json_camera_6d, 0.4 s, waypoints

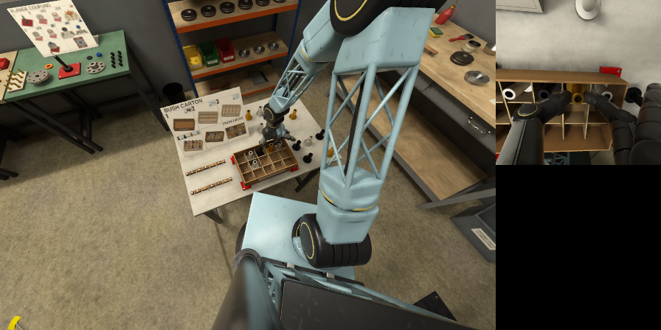R 133 -119 940, 5 41 91, 93 -36 11, 18, tips 0 -23 175, 30 120 162, 0 19 177, -30 126 156. Base. Head 13 65. Camera 887, 0 -43 -90
{"arm": {"position": [0.133, -0.119, 0.940], "rotation": [-0.370, -0.840, 0.397, 0.928, -0.358, 0.107], "gripper": 0.018, "thumb": [0.000, -0.023, 0.175], "index": [0.030, 0.120, 0.162], "middle": [0.000, 0.019, 0.177], "ring": [-0.030, 0.126, 0.156]}, "base": [0.000, 0.000, 0.000], "head": [0.221, 1.130]}

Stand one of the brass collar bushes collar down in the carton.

{"arm": {"position": [0.133, -0.114, 0.949], "rotation": [-0.370, -0.841, 0.394, 0.927, -0.359, 0.105], "gripper": 0.003, "thumb": [0.000, -0.010, 0.170], "index": [0.030, 0.120, 0.162], "middle": [0.000, 0.000, 0.170], "ring": [-0.030, 0.126, 0.156]}, "base": [0.000, 0.000, 0.000], "head": [0.221, 1.130]}
